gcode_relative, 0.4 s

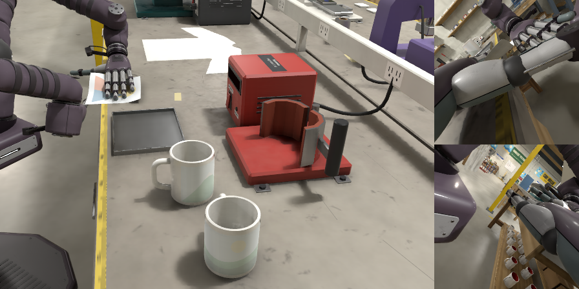R 221 285 776, -33 31 -89, -65 61 46, 32, tips 61 118 82, 27 160 110, 4 170 117, -18 161 111, -42 136 96. L 240 452 821, 27 -24 -93, -62 70 -36, 114, tips 139 3 33, 27 -161 109, 5 -173 114, -18 -161 111, -41 -136 96. Camera 1119 -381 1366, -45 74 -50, 84 54 3

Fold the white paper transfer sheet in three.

T1 G91 G1 X7.7 Y7.5 Z13.0
T2 G91 G1 X-0.1 Y0.0 Z0.0
